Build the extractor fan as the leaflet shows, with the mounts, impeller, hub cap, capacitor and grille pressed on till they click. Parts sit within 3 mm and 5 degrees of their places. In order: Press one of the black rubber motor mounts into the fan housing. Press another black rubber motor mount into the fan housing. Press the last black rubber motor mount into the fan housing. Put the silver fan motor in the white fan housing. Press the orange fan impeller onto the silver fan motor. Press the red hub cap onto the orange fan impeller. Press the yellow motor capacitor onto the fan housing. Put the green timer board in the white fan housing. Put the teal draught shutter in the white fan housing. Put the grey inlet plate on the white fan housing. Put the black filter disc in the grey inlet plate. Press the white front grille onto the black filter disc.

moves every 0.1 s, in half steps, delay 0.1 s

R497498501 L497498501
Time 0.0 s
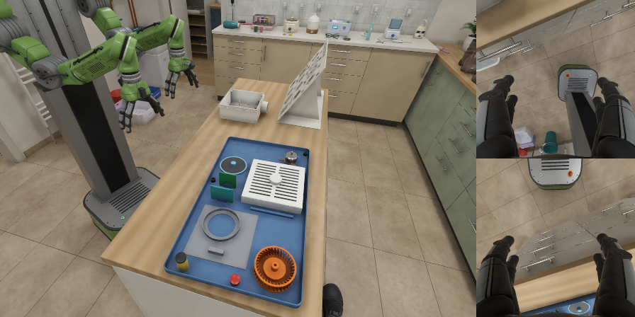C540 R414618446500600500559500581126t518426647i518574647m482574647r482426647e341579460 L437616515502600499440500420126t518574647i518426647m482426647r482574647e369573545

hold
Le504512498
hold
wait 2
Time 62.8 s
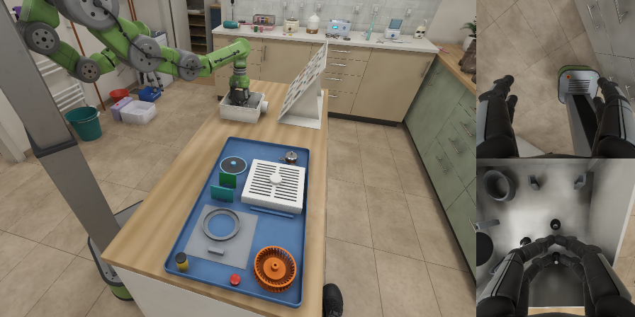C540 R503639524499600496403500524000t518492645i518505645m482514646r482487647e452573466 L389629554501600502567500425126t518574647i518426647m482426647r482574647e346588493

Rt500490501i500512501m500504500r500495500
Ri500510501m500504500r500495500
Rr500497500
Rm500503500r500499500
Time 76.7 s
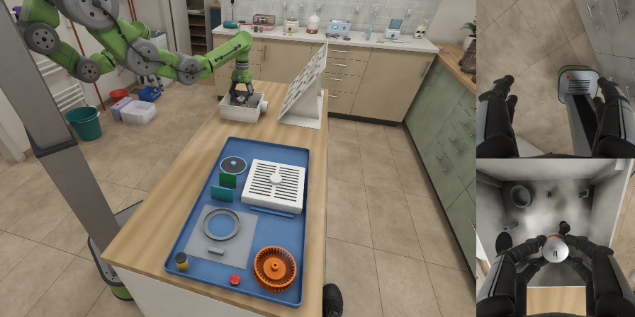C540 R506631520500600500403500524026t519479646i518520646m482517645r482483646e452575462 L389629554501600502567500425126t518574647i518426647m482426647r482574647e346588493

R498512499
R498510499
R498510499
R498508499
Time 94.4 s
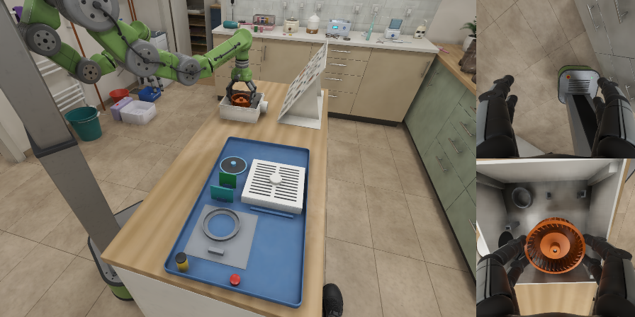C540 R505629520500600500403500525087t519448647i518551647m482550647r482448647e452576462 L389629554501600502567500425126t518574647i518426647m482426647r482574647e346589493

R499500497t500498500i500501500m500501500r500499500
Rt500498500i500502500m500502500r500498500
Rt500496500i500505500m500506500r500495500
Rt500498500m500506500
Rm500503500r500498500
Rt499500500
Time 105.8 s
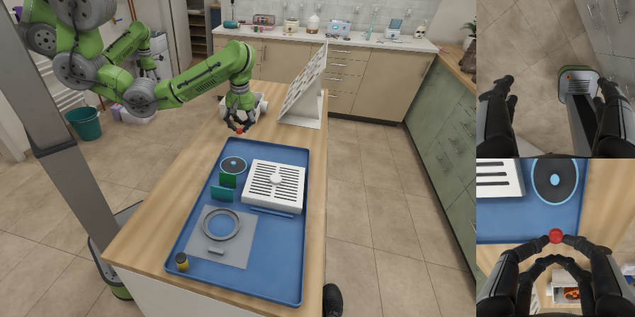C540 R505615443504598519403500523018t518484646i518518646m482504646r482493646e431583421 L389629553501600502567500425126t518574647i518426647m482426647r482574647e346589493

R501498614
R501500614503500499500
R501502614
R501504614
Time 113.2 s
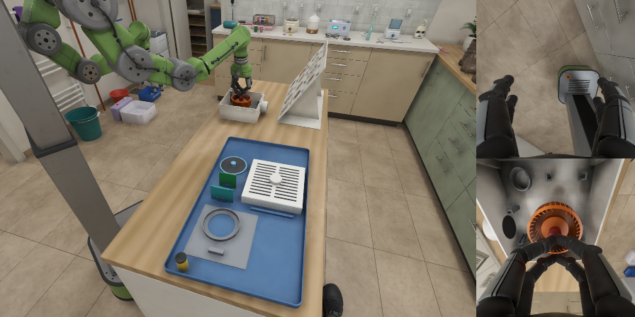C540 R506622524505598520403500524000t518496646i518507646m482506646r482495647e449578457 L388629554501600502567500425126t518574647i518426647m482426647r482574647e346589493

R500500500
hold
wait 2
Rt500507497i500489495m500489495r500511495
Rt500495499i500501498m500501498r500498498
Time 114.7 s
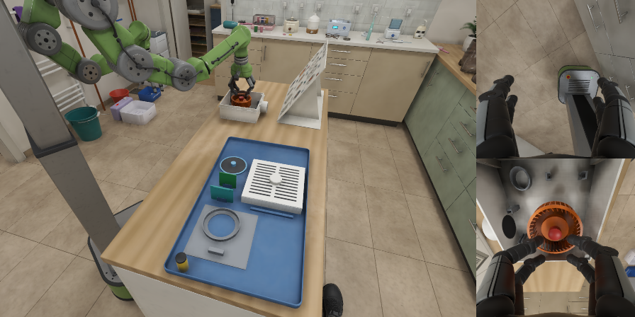C540 R507622523505598520403500524036t518474646i518526646m482526646r482474647e449578456 L389629554501600502567500425126t518574647i518426647m482426647r482574647e346589493

R496488405497500501500
R496498388
R497502382494498501500
R497502382
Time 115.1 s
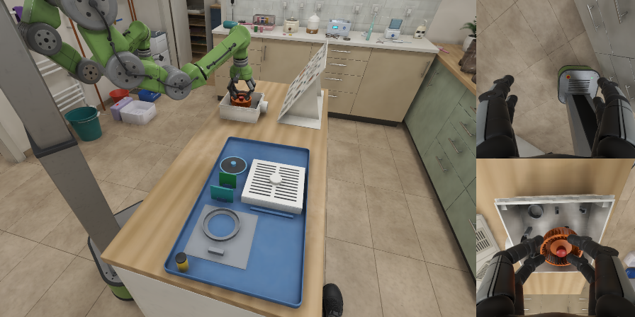C540 R506619507505598519403500524036t518474646i518526646m482526647r482474647e445583446 L389629554501600501567500425126t518574647i518426647m482426647r482574647e346589493

R497502382493500503500
R497502382
R499502383494500501500
R496502384
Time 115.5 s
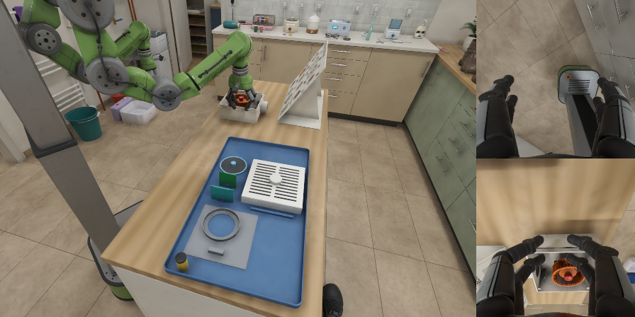C540 R505620480504599516403500523036t518474646i518526646m482526647r482474647e438586432 L389629554501600501567500425126t518574647i518426647m482426647r482574647e346589493

R496502384494500501500
R495504381493500503500
R495504381
R495502381494498501500
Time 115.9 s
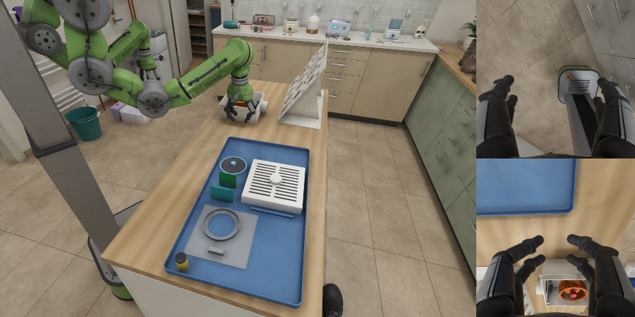C540 R505621456503599514403500523036t518474646i518526646m482526647r482474647e432586424 L389629553501600502567500425126t518574647i518426647m482426647r482574647e346589493

R495500381494498501500
R494500382494500501500
R492502383494500501500
R489502384494500501500
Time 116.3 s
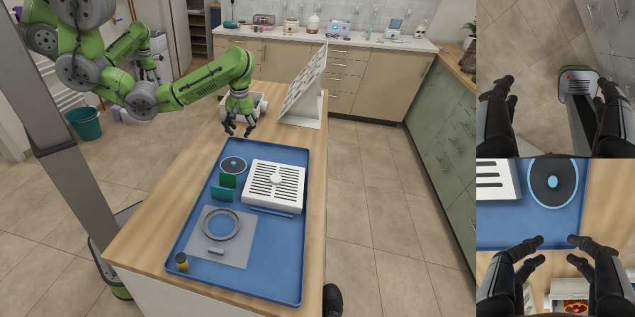C540 R504621432503599512403500523036t518474646i518526646m482526647r482474647e428584418 L389629553501600502567500425126t518574647i518426647m482426647r482574647e346589493

R486502384494500501500
R482500384494500501500
R477502383494500501500
R474500384494500501500
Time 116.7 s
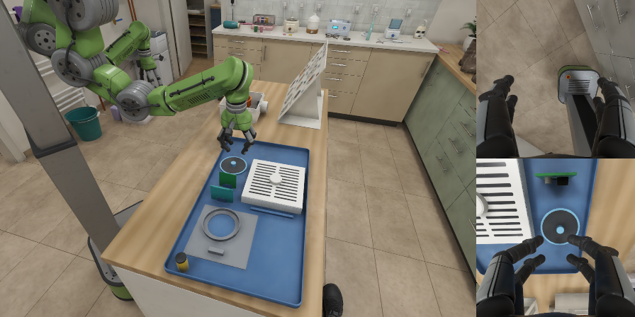C540 R501621409502600509403500523036t518474646i518526646m482526647r482474647e426582414 L389629553501600502567500425126t518574647i518426647m482426647r482574647e346589493

R471502386494500501500
R466502386494500501500
R462502385494500501500
R459502386494500501500
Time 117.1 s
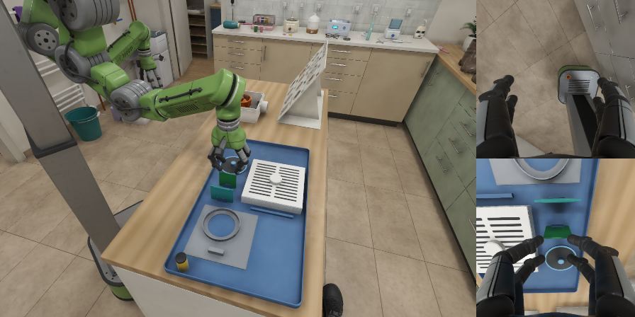C540 R495622385501600507403500523036t518474646i518526646m482526647r482474647e426580410 L389629553501600502567500425126t518574647i518426647m482426647r482574647e346589493

R458500388494500501500
R458500388494498501500
R457500389494498501500
R458500390494500501500
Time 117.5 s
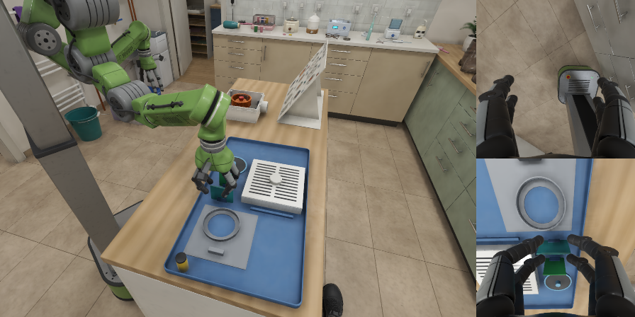C540 R487622365501600505402500522036t518474646i518526646m482526647r482474647e426578406 L389629553501600502567500425126t518574647i518426647m482426647r482574647e346589493

R458500390494500501500
R458500390494500501500
R457502392494500501500
R461502401494500501500
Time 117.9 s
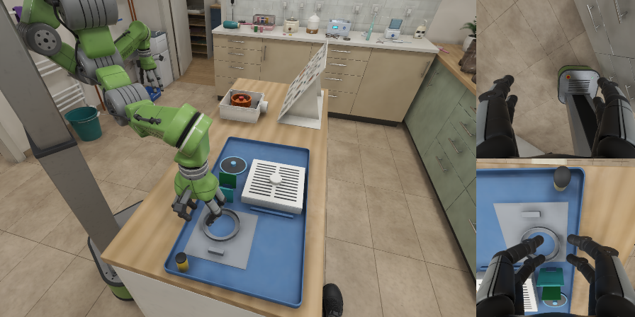C540 R478623341500600502402499522036t518474646i518526646m482526647r482474647e429576394 L389629553501600502567500425126t518574647i518426647m482426647r482574647e346589493

R468502420496500500500
R480500447496500500500
R490498475
hold
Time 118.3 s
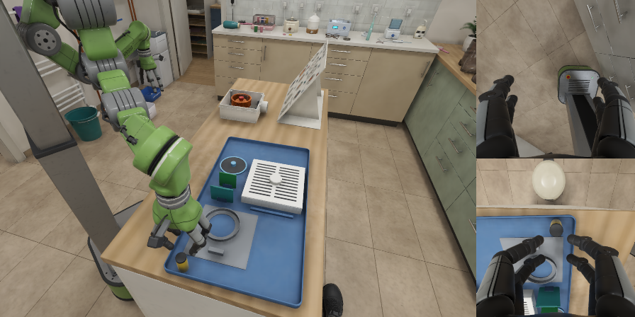C540 R473624326500600501402499522036t518474646i518526646m482526647r482474647e430574387 L389629553501600502567500425126t518574647i518426647m482426647r482574647e346589493

hold
hold
hold
R494516501
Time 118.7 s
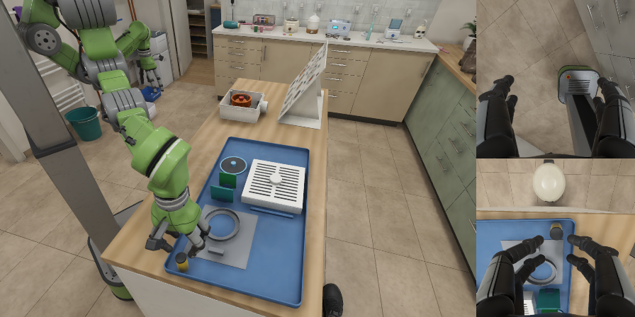C540 R473623326500600500402500522036t518474646i518526646m482526647r482474647e430575387 L389629553501600502567500425126t518574647i518426647m482426647r482574647e346589493

R492530502
R493536503
R497526501
R499516502
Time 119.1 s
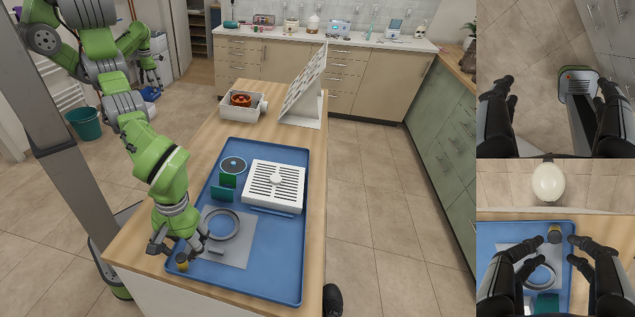C540 R472629326499600500402499522036t518474646i518526646m482526647r482474647e430578388 L389629553501600502567500425126t518574647i518426647m482426647r482574647e346589493

hold
hold
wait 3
R497498501
hold
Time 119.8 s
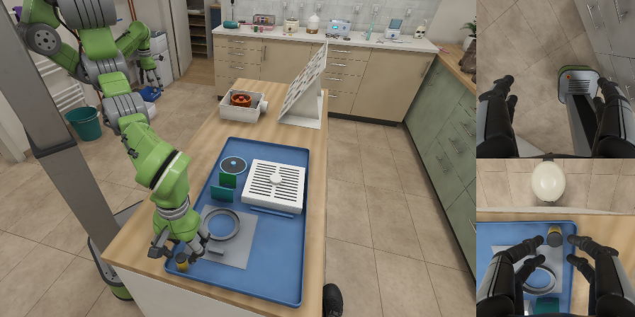C540 R472630326500600500402500522036t518474646i518526646m482526647r482474647e430578388 L389629553501600502567500425126t518574647i518426647m482426647r482574647e346589493

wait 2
Rt500504500i500496500m500495500r500505500
hold
Rt500504500i500496500m500495500r500505500
Rt500504500i500496500m500495500r500505500
Rt500504500i500496500m500495500r500505500
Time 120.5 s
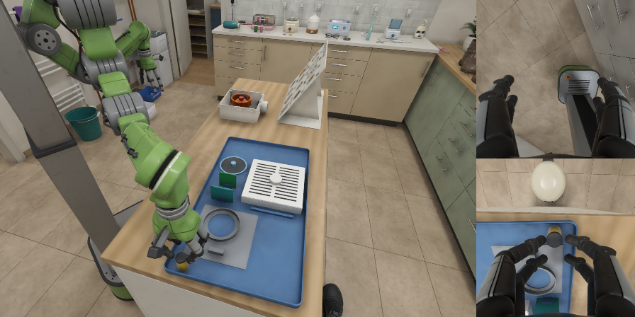C540 R472630326500600500402500522028t518479646i518522646m482521646r482479647e429578388 L389629553501600502567500425126t518574647i518426647m482426647r482574647e346589493

Rt500504500i500496500m500495500r500505500
Rt500504500i500496500m500495500r500505500
Rt500499500i500501500m500495500r500505500
Rm500495500r500505500
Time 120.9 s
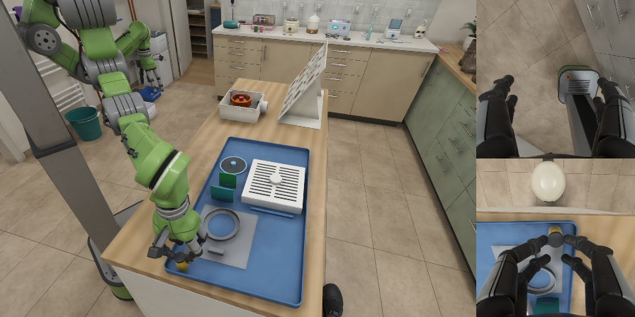C540 R472630326500600500402500522022t518482647i518520647m482515647r482485647e429578388 L389629553501600502567500425126t518574647i518426647m482426647r482574647e346589493

Rm500495500r500505500
Rm500495500r500505500
Rm500495500r500505500
Rm500495500r500505500
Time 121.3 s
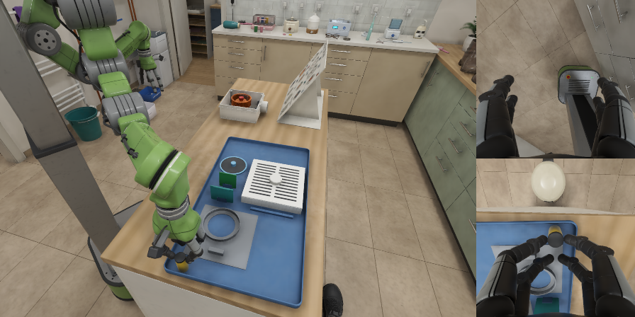C540 R472630326500600500402500522025t518480647i518521646m482510647r482490647e429578388 L389629553501600502567500425126t518574647i518426647m482426647r482574647e346589493

Rt500501500i500499500m500499500r500501500
Rt500509497i500487496m500489494r500511494
Rt500502500i500498500m500497500r500503500
Rt500502499i500497499m500496498r500504498
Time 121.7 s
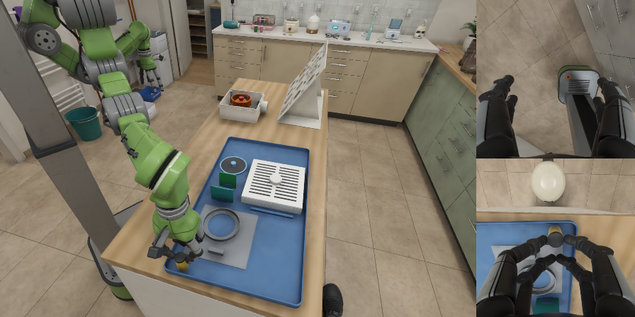C540 R472630326500600500402500522021t518482646i518519646m482506646r482494646e429578388 L389629553501600502567500425126t518574647i518426647m482426647r482574647e346589493

Rt500510496i500486495m500485493r500515493
Rt500518492i500475489m500475485r500525485
Rt500520491i500472487m500472483r500528483
hold
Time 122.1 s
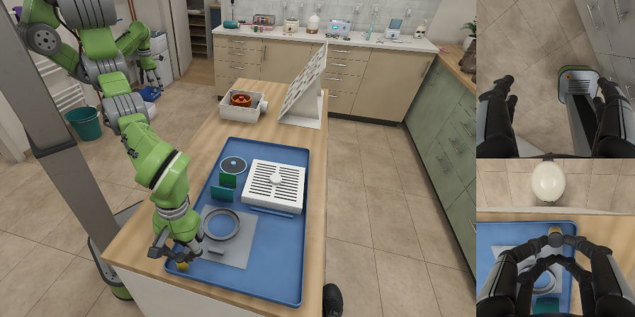C540 R472630326500600500402500522019t518483646i518518646m482505646r482495646e429578388 L389629553501600502567500425126t518574647i518426647m482426647r482574647e346589493

hold
R506482520500498500500
R517468544
R529462570500496500500
R535464591500494500500
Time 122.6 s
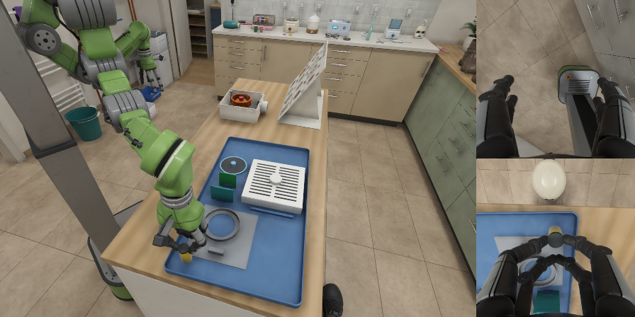C540 R474627332500600500402500521019t518483646i518518646m482505646r482495646e429577391 L389629553501600502567501425126t518574647i518426647m482426647r482574647e346589493

R538464600500492500500
R540464601502492501500
R541464600502492501500
R541464600502492501500
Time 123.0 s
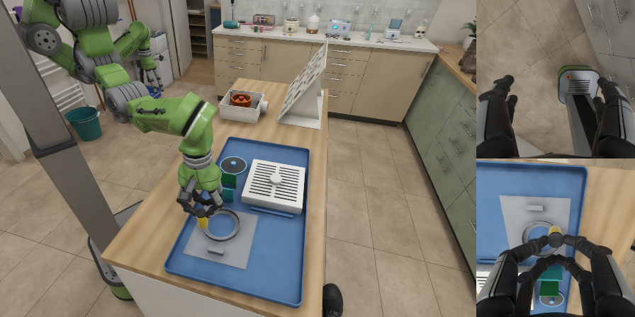C540 R484618354500600498401500515019t518483646i518518646m482505646r482495646e428576403 L389629553501600502567501425126t518574647i518426647m482426647r482574647e346589493

R543464601503494499500
R543462601503494499500
R542462598503492499500
R541464600502492501500
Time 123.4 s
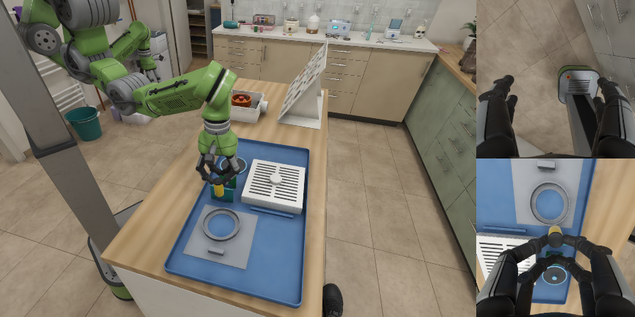C540 R492611374500600499401500510019t518483646i518518646m482505646r482495646e428572408 L389629553501600502567501425126t518574647i518426647m482426647r482574647e346589493

R539468599502494501500
R535470601503494499500
R531476603503492499500
R525482606501492498500
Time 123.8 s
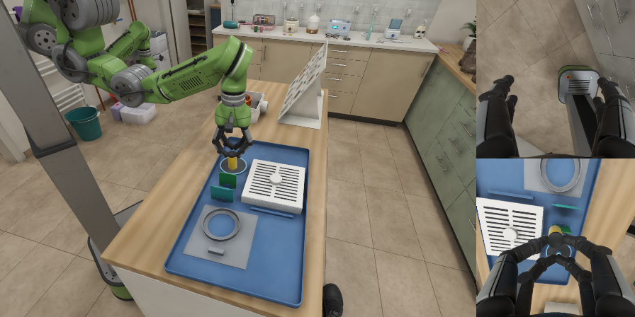C540 R499605393500600499400500506019t518483646i518518646m482505646r482495646e430569412 L389629553501600502567501425126t518574647i518426647m482426647r482574647e346589493

R518488609500492500500
R514494611503494499500
R512498612503494499500
R508502610503492499500
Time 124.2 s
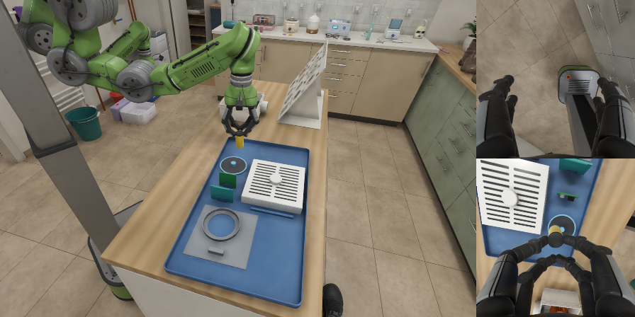C540 R504604418500600499400500500019t518483646i518518646m482505646r482495646e432568418 L389629553501600502567500425126t518574647i518426647m482426647r482574647e346589493

R506504610502492501500
R507504611503494499500
R507506611503494499500
R510506611501492498500e525498535
